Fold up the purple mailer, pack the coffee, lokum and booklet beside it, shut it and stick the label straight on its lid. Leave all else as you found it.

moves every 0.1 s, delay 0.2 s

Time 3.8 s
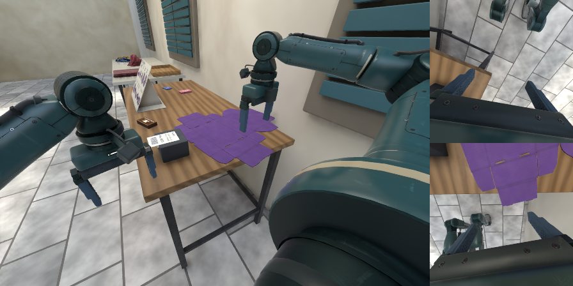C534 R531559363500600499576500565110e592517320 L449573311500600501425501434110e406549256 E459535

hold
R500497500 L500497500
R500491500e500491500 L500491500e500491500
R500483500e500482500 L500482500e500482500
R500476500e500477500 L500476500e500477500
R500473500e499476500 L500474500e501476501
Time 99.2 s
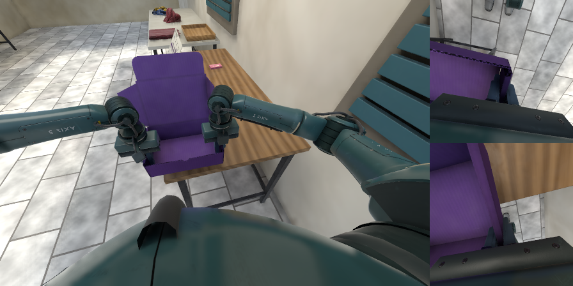C549 R502613339500600500597500524009e573569317 L444613325500600501403500475009e388541277 E486549

B507518488
B508520487
B509523486
B510525484
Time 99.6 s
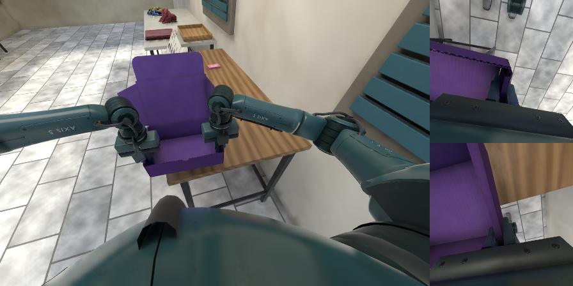C549 R502613339500600500597500524009e573569317 L444613325500600501403500475009e387541277 E486549

B511526483
B512528481
B512529481
B512531480
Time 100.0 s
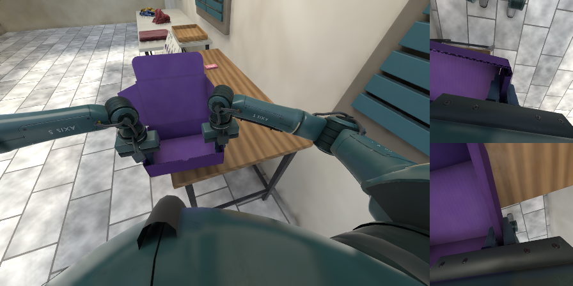C549 R502613339500600500597500524009e573569317 L444613325500600501403500475009e387541278 E486549

B513533479
B514535477
R499500500 L499500501 B515535477
B515536477
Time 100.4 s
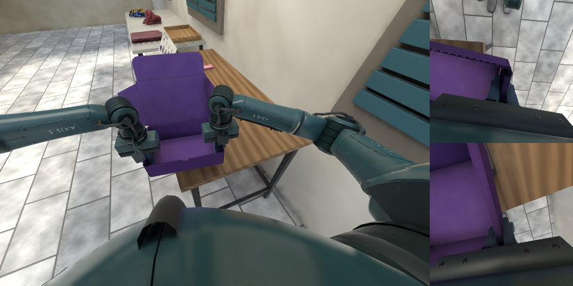C549 R502613339500600500597500524009e572569317 L444613325500600501403500475009e387541278 E486549

B515538475
B516538475
B516539475
B516540474
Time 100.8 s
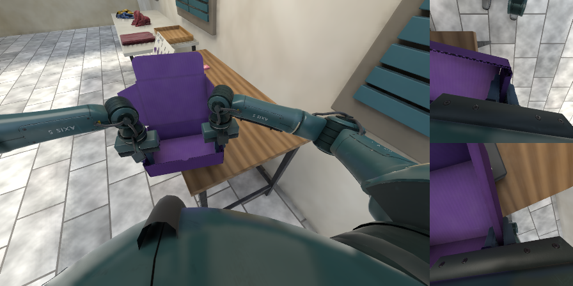C549 R502613339500600500597500524009e573569317 L444613325500600501403500475009e387541278 E486549

B516540474
B517540474
B517540474
B517540474
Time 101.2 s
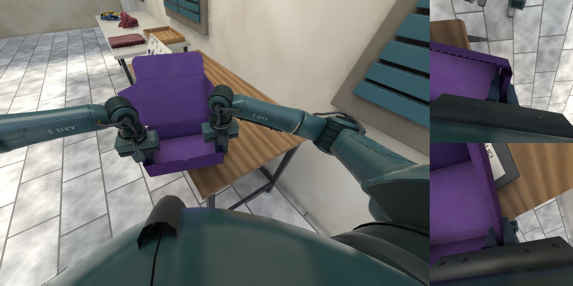C549 R502613339500600500597500524009e573569317 L444613326500600501403500475009e387541278 E486549

B516540474
B516539474
B516539474
B516538475
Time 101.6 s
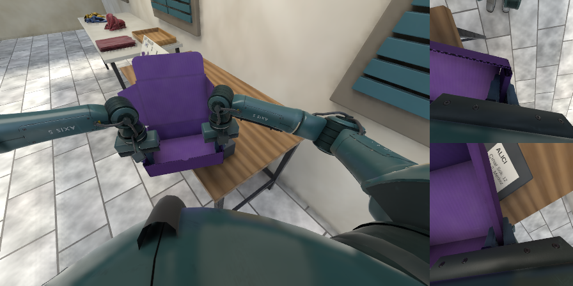C549 R502613339500600500597500524009e573569317 L444613325500600501403500475009e387541278 E486549

B515538476
B515538476
B515536476
B515534477
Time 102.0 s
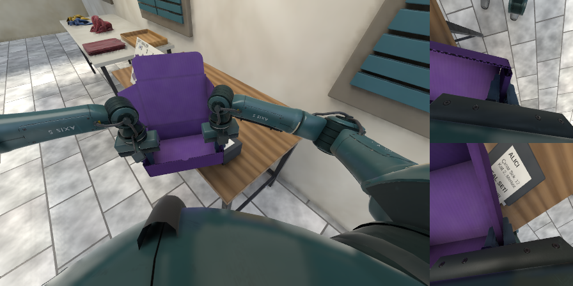C549 R502613339500600500597500524009e572569317 L444613325500600501403500475009e387541278 E486549

B514533479
B513532480
B512531480
B511529481
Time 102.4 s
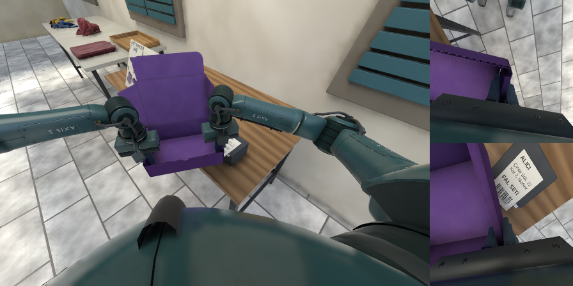C549 R502613339500600500597500524009e573569317 L444613325500600501403500475009e387540278 E486549

B511527482
B510525483
B509524485
B509522486
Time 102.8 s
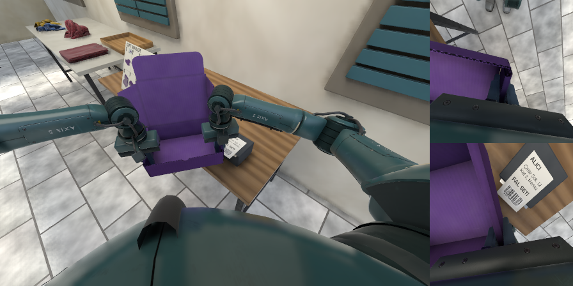C549 R502613339500600500597500524009e573569317 L444613325500600501403500475009e388541278 E486549

B508519488
B507517489
B506515490
B505513491
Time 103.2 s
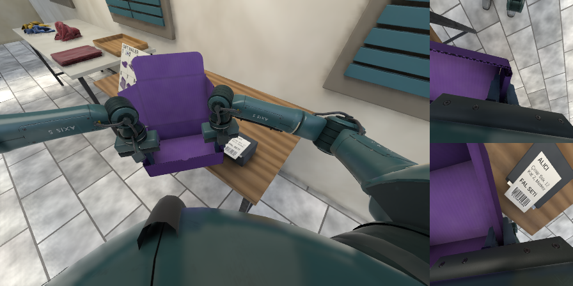C549 R502613339500600500597500524009e573569317 L444613325500600501403500475009e388540277 E486549

B504510493
B503508495
B502505497
B501503499
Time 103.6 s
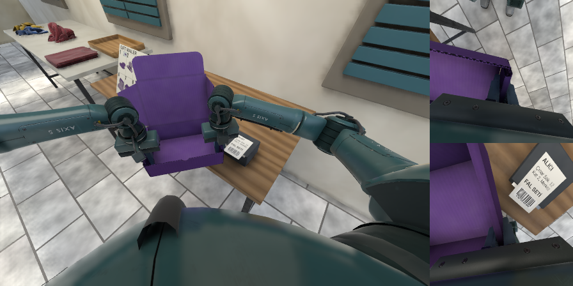C549 R502613339500600500597500524009e574569317 L444613325500600501403500475009e388541277 E486549

B501502498
B505504493
B512508486
B519513479
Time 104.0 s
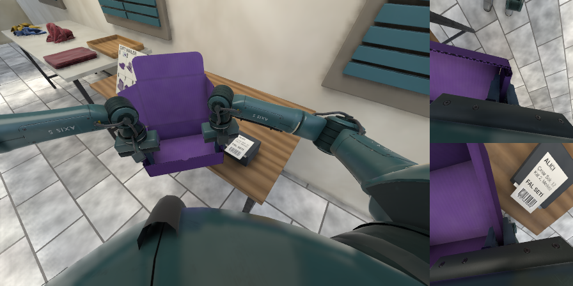C549 R502613339500600500597500524009e574569318 L444613326500600501403500475009e388541278 E486549

B525518471
B531521464
B537525458
B542528453
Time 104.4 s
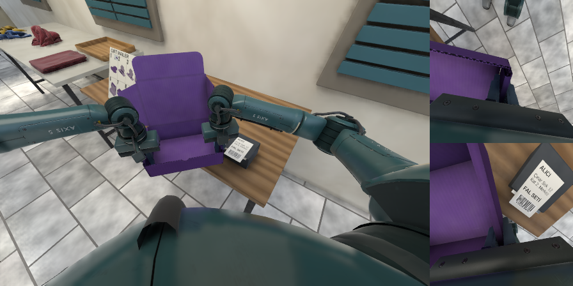C549 R502613339500600500597500524009e573569318 L444613326500600501403500475009e388541280 E486549

B546530448
B549531445
B551533442
B554535439
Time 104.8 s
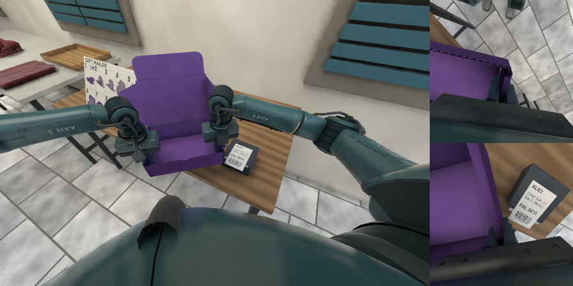C549 R502613339500600500597500524009e574569318 L444613326500600501403500475009e387541281 E486549

B554534439
B553534440
B552534440
B552533441
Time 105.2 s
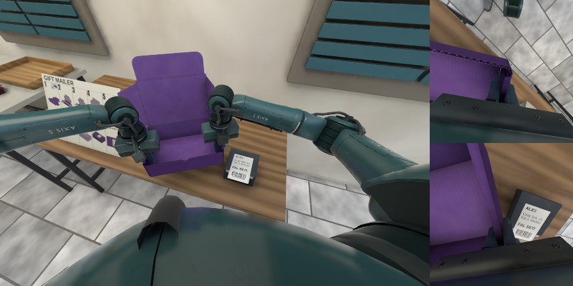C549 R502613339500600500597500524009e574569318 L444613325500600501403501475009e388540281 E486549

B550531444
B546530448
B540527454
B534523460
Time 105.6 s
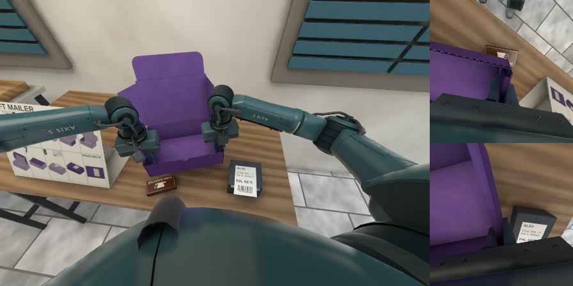C549 R502613339500600500597500524009e574569318 L444613325500600501403500475009e388540280 E486549

B529520466
B524517472
B518512480
B511507487
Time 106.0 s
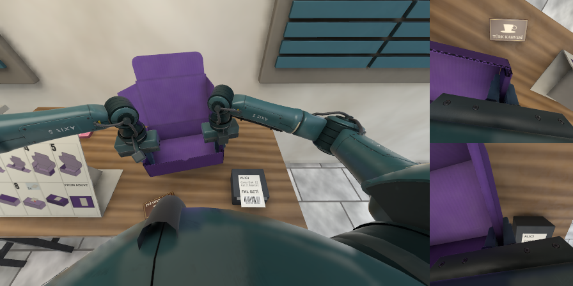C549 R502613339500600500597500524009e574569317 L444613325500600501403500475009e388540278 E486549

hold
hold
hold
hold
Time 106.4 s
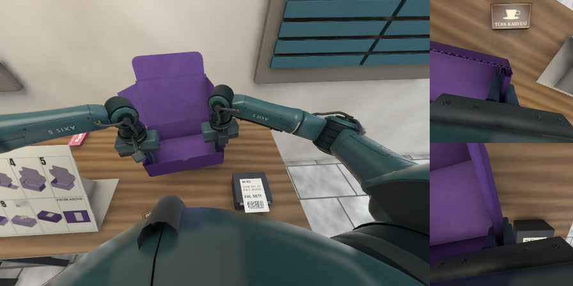C549 R502613339500600500597500524009e574569317 L444613325500600501403500475009e389541276 E486549

hold
R500516501 L501516500
R501533502 L503531501
R502540503 L504540501500499500500
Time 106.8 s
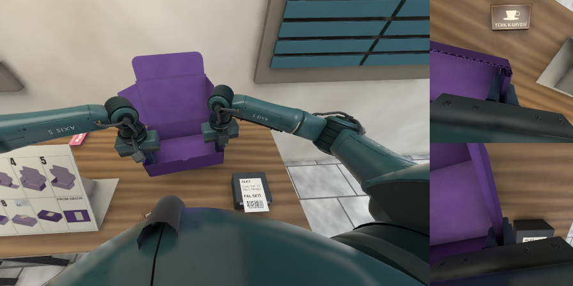C549 R502613340500600500597500524009e574570317 L444613326500600501403500475009e389542277 E486549

R502538503500499500500 L504538502
R501535502 L503536500501499500500
R501532502501499500500 L503532500
R500525501 L502525500
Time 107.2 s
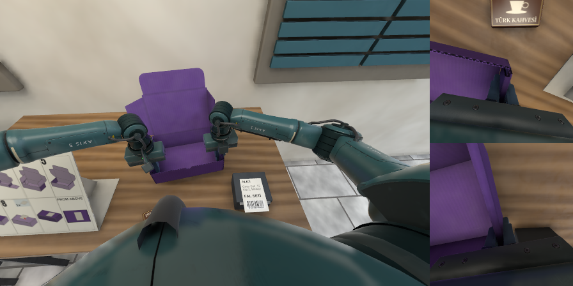C549 R503630341500600499597500525009e574575314 L445630326500600500403500474009e392550279 E486549

R500517500500500500504 L501517501500500500504
R499508500 L500510501
R498503501 L500505502
R498505500 L500507501
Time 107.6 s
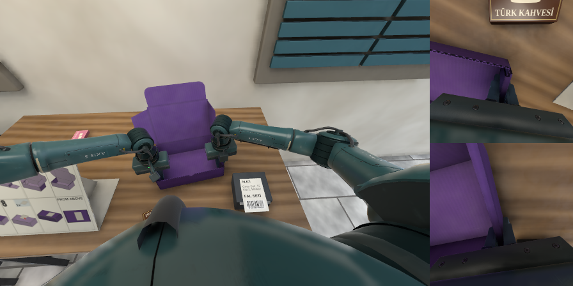C549 R504639341500600500597500525009e573577313 L446640326500600501404500474009e394555279 E486549

R498510500 L500512501
R498515500 L500517501
R498519500 L500520500
R499516499499500501500 L500516500
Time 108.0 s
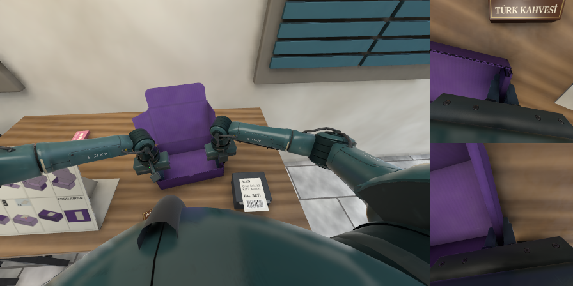C548 R503640342500600500597500525009e572578314 L445641327500600501404500474010e395556280 E486549

R499513499
L501509499
hold
R499508499499500500514 L501508499499500499515
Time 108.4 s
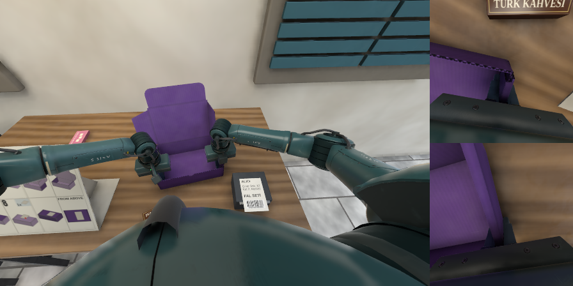C548 R503643343500600501597500525009e572579313 L445643328500600502404500474010e395557280 E486549

R499506499499500500505 L500506499499500499505
R499501500499500500512 L500503499499500499515
R500497500 L499497500
R500492501 L499491500
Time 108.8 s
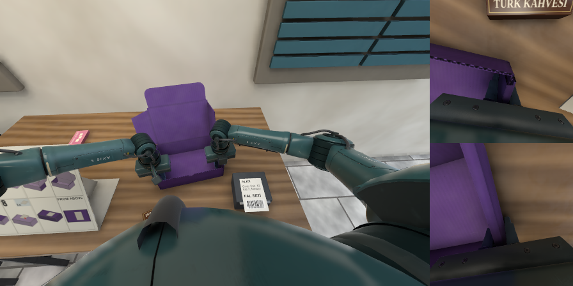C549 R503643341500600500597500525015e572579312 L445644327501600501404501474014e395557279 E486549

R499476506 L498475505
R498459510e500487508 L497459511
R498452513 L497452513
R499455513500500500495 L496455511500500500495
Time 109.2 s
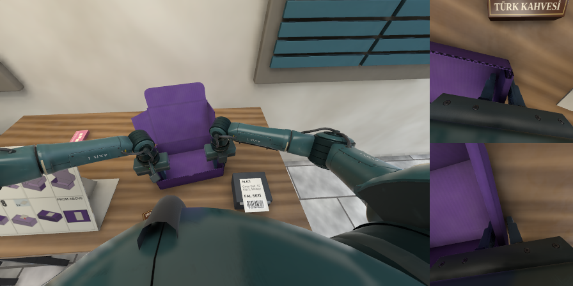C549 R503636343500600500597500525024e572575314 L445637328501600501404501474025e394552279 E486549

R502473513 L492474509
R505494512 L489495507
R504507508 L492507505
R501510502 L497511502
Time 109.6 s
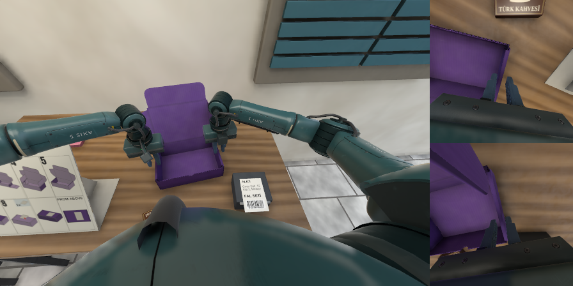C549 R503621348500600500597500525019e572570317 L442622333501600501404501474020e392546279 E486549

R500511499 L500511500
R500510500 L500511500
R500512501 L499513500
R500516500 L498516500
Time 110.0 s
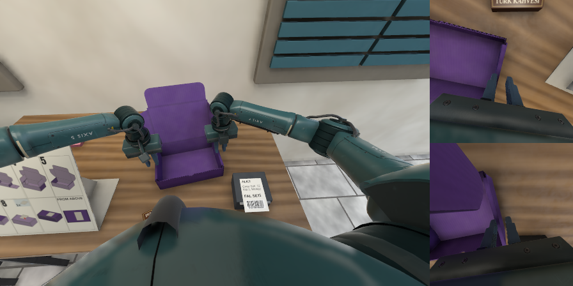C549 R503624350499600500597501525019e572571317 L441625334501600501404501474020e392548280 E486549

R501516500 L498516500
hold
hold
hold
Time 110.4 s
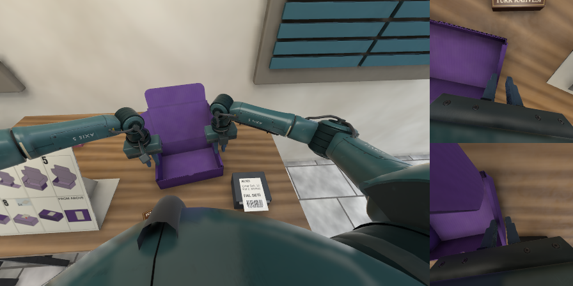C548 R503625351498600500597502525019e571571318 L441626335502600502404503474020e392549280 E486549

hold
hold
R501498500 L498497499498500502500
R504481499499502498506 L499481496498503502511
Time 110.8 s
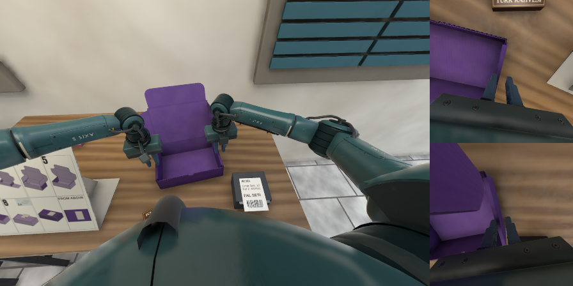C548 R503625351498600500597502525019e571571318 L441626335502600502404503474020e392549280 E486549

R513471496500509499500 L503473487500512501500e492480496
R525472490500518500508 L507477475501522501517
R534483488500524500500 L509490470500528500500
R538492489500527500506e535500484 L509499470500529500513
